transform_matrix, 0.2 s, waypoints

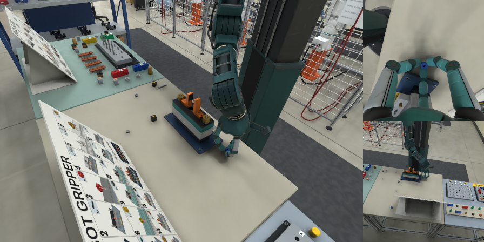R 95 253 21, 6 10 -99, 89 44 9, 12, tips 0 -15 151, 14 8 151, -11 6 150. Base. Camera 330 658 551, -13 -72 -68, -99 15 4
matrix: -0.448 0.892 0.056 0.095 0.892 0.442 0.096 0.253 0.061 0.092 -0.994 0.021; gripper: 0.012; thumb: 0.000 -0.015 0.151; index: 0.014 0.008 0.151; middle: -0.011 0.006 0.150
base: 0.000 0.000 0.000

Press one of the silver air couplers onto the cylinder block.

matrix: -0.448 0.892 0.055 0.095 0.892 0.442 0.096 0.253 0.061 0.092 -0.994 0.021; gripper: 0.000; thumb: 0.000 -0.008 0.148; index: 0.003 0.000 0.145; middle: -0.001 0.002 0.145
